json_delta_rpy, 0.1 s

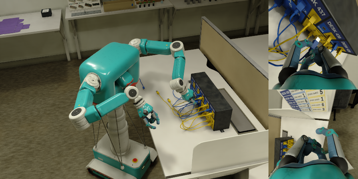R 532 -336 1023, 64 0 -77, -77 0 -64, 0, tips 0 18 96, 19 0 123, 0 -16 67, -18 0 123. L 571 148 850, 46 41 -79, 59 53 61, 0, tips 0 -18 96, 11 0 121, 0 16 67, -12 0 121. Base. Camera 1042 -1275 2014, -45 68 -58, 85 52 -7

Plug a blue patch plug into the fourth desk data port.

{"left": {"position": {"x": 5.6, "y": 4.5, "z": -2.7}}}
